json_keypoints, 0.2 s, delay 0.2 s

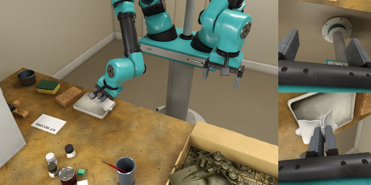R 686 -108 76, 2 -50 -87, 3 -87 50, 8. L 579 331 252, 0 0 -100, 0 -100 0, 94. Camera 1291 421 729, -68 -39 -63, -49 87 -1
{"right": {"points": [683.9, -48.1, 179.9, 685.9, -96.0, 69.0, 686.7, -120.2, 83.0]}, "left": {"points": [580.0, 331.2, 371.8, 579.4, 274.2, 251.8, 579.4, 388.1, 251.8]}}

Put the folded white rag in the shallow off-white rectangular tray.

{"right": {"points": [682.6, -77.5, 148.1, 684.9, -126.2, 37.8, 685.6, -147.4, 49.9]}, "left": {"points": [579.9, 331.3, 371.8, 579.4, 274.3, 251.8, 579.3, 388.2, 251.8]}}
